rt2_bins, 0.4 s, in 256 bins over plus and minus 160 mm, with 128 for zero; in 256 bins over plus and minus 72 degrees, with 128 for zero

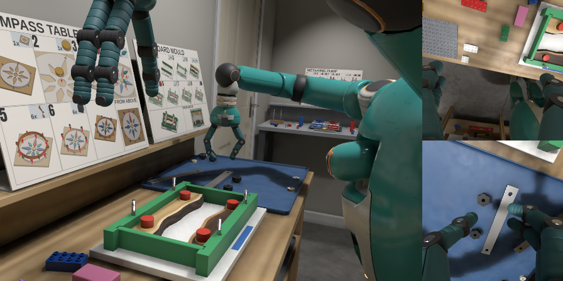R 457 -290 983, 0 0 -100, 98 19 0, 40, tips 0 -29 145, 12 28 146, -12 28 147. L 470 337 1199, 0 0 -100, 0 -100 0, 126, tips 0 75 145, 12 -74 147, -12 -74 147. Base. Camera 298 702 1218, 19 -96 -19, -98 -20 5

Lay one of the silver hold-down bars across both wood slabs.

0 142 84 123 128 128 103 172 128 128 128 128 128 128 128 128 128 128 128 128 128 128 128 0 128 128 128 128 128 128 128 128 128 128 128 128
